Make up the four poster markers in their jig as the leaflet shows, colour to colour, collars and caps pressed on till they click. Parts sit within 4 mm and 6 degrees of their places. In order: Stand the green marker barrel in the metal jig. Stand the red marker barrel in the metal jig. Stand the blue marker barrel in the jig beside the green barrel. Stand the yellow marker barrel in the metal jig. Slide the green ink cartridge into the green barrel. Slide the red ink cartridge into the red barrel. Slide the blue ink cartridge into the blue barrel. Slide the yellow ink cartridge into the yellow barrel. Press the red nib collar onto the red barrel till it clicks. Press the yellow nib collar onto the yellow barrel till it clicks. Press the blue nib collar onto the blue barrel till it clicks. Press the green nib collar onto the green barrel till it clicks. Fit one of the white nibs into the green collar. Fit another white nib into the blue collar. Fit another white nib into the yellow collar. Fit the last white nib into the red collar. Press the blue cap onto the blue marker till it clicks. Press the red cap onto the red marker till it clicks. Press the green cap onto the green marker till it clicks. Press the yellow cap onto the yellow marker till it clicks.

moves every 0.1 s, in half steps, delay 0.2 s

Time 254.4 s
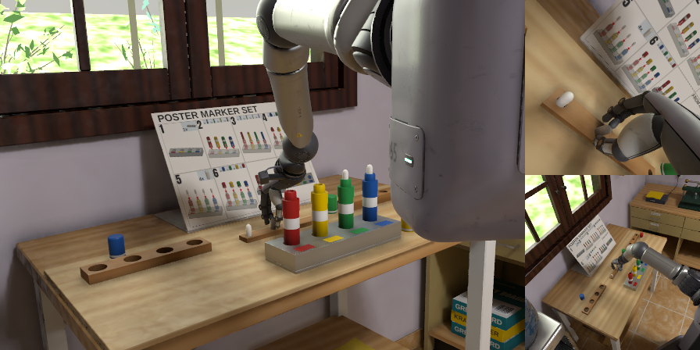C512 R503580511500600500453500588019t513525604i520556605m505557605r491534554e511480444

R499498497
hold
Rt500506500i500496500m500496500
hold
hold
Rt500505500i500496500m500496500
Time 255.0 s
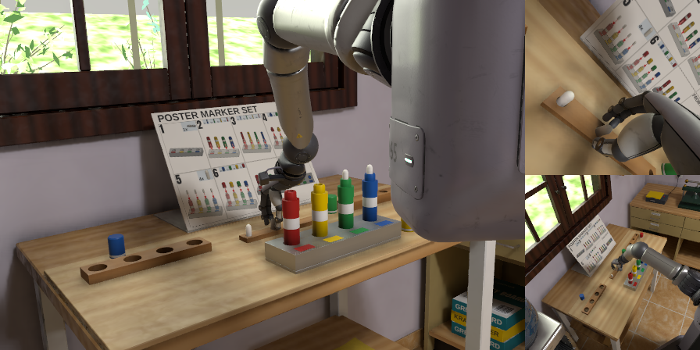C512 R503581511500600500453500588023t513522605i520557605m505558605r491534555e511480444

Rt500505500i500496500m500496500
Ri500496500m500496500
Rt499505500i500496500m500496500
Ri500496500m500496500
Rt500500499i500495500m500501500
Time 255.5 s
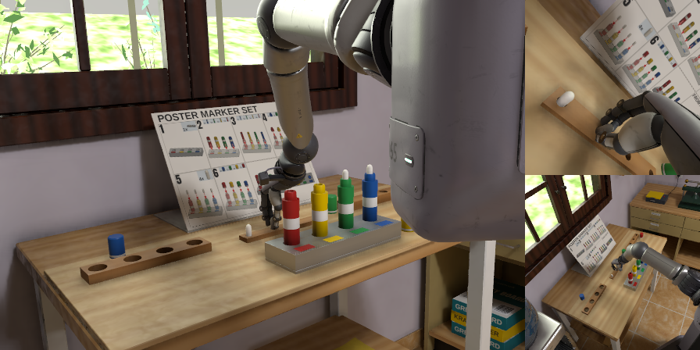C512 R503581511500600500452500588008t513530605i520551605m505551605r491534555e511480444

Rt501505498i499499499m500499499
Rt501510496i499498499m500497498r500500498
Rt501511497
Rt501507498r500500497
Ri499497499
